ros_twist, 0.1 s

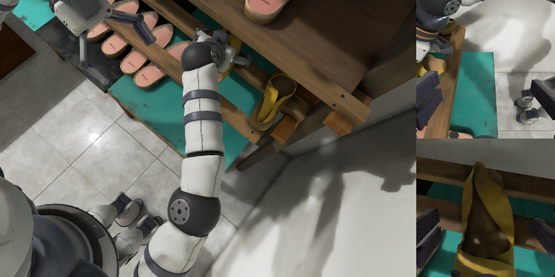R 662 33 191, 72 16 -68, 22 -98 0, 120. L 426 127 288, 0 -79 -61, -100 0 0, 120. Camera 296 -158 726, 24 11 -96, 64 -76 7

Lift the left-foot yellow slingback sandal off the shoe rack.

right_twist: {linear: {x: 0.000, y: 0.000, z: 0.000}, angular: {x: 0.00, y: 0.00, z: 0.00}}
right_gripper: {position: 0.080}
left_twist: {linear: {x: 0.000, y: 0.000, z: 0.000}, angular: {x: 0.00, y: 0.00, z: 0.00}}
left_gripper: {position: 0.120}
